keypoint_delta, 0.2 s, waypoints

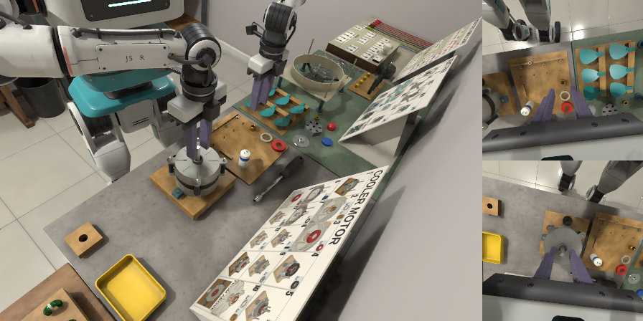R -38 501 444, 0 100 -1, 59 0 81, 35. L 128 534 688, -1 100 0, 64 1 76, 40. Base. Camera 654, 10 76 64, 99 -13 0

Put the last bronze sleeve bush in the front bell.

R496468492494500498501500505 L500500500 B500500500
